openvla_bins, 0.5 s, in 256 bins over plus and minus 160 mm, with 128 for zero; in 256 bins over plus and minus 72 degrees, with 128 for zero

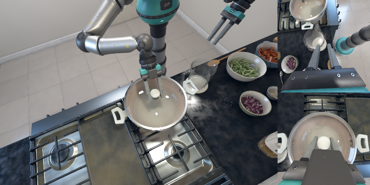R 75 19 639, 24 88 40, -95 29 -8, 43. L 347 -246 689, -42 70 58, -39 -72 58, 25. Camera 720, -9 -53 -84

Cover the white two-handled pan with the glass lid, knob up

129 131 133 128 128 128 105 128 128 128 128 128 128 80
